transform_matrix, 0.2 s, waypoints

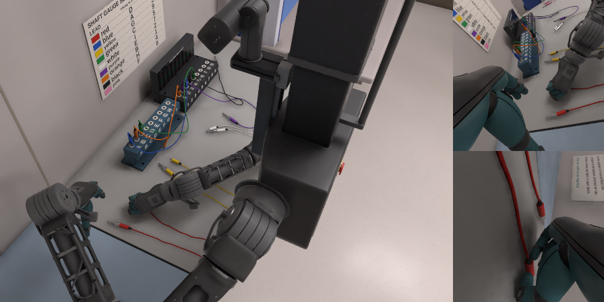R 473 89 3, 75 -26 -61, 34 94 1, 11, tips 17 29 106, 17 66 107, 7 44 74, -10 40 67. L 444 287 226, 0 0 -100, -34 94 0, 96, tips 15 12 123, 21 -106 124, 4 -106 125, -13 -107 122. Base. Camera -86 666 1148, 26 -60 -76, -90 -43 3
right matrix: -0.575 0.336 0.746 0.473 0.212 0.942 -0.260 0.089 -0.790 0.008 -0.613 0.003; gripper: 0.011; thumb: 0.017 0.029 0.106; index: 0.017 0.066 0.107; middle: 0.007 0.044 0.074; ring: -0.010 0.040 0.067
left matrix: -0.939 -0.345 0.000 0.444 -0.345 0.939 0.002 0.287 -0.001 0.002 -1.000 0.226; gripper: 0.096; thumb: 0.015 0.012 0.123; index: 0.021 -0.106 0.124; middle: 0.004 -0.106 0.125; ring: -0.013 -0.107 0.122
base: 0.000 0.000 0.000

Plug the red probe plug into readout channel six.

right matrix: -0.574 0.331 0.749 0.473 0.210 0.944 -0.256 0.089 -0.791 0.010 -0.611 0.003; gripper: 0.000; thumb: 0.018 0.034 0.106; index: 0.019 0.055 0.108; ring: -0.010 0.040 0.066
left matrix: -0.939 -0.345 0.000 0.444 -0.345 0.939 0.003 0.287 -0.001 0.002 -1.000 0.225
